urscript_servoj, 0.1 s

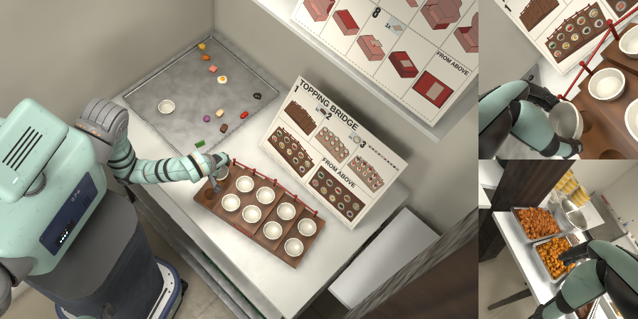R joints 82 84 -67 141 -143 92 -126, 390 -211 284, 0 0 -100, 100 0 0, 81, tips 13 -10 103, 18 89 104, 3 89 105. L joints -2 2 9 137 27 -152 115, 284 378 98, 1 1 -100, -15 -99 -1, 46, tips 13 -8 105, 18 -66 105, 3 -67 105. Torso joints 325. Base. Camera 590 -222 1448, -18 44 -88, 90 44 3
servoj([1.4265, 1.4612, -1.1703, 2.4647, -2.4871, 1.6101, -2.1981]) # right
rq_move(0) # right
set_thumb([0.013, -0.010, 0.103]) # right
set_index([0.018, 0.089, 0.104]) # right
set_middle([0.003, 0.089, 0.105]) # right
servoj([-0.0411, 0.0276, 0.1553, 2.3978, 0.4691, -2.6497, 2.0012]) # left
rq_move(111) # left
set_thumb([0.013, -0.008, 0.105]) # left
set_index([0.018, -0.066, 0.105]) # left
set_middle([0.003, -0.067, 0.105]) # left
set_torso([0.325])
set_base([0.000, 0.000, 0.0000])

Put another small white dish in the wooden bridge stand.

servoj([1.4254, 1.4599, -1.1711, 2.4644, -2.4886, 1.6094, -2.1971]) # right
servoj([-0.0949, 0.0116, 0.0131, 2.3910, 0.4191, -2.6395, 2.0829]) # left
rq_move(158) # left
set_thumb([0.013, -0.019, 0.104]) # left
set_index([0.017, -0.059, 0.104]) # left
set_middle([0.004, -0.063, 0.105]) # left
